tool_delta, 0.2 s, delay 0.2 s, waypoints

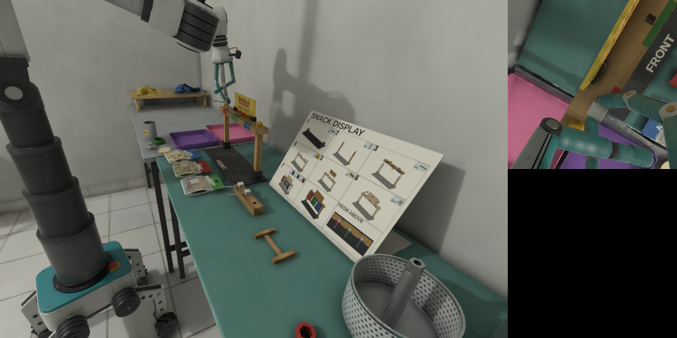R -98 190 1033, 15 99 6, -89 16 -43, 42, tips 0 53 155, 13 7 200, -13 7 200. Base. Camera 441, 2 45 89, 100 -4 0

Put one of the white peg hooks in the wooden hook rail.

R500502512500500500486t500500500i489498497m511498497 B500500500
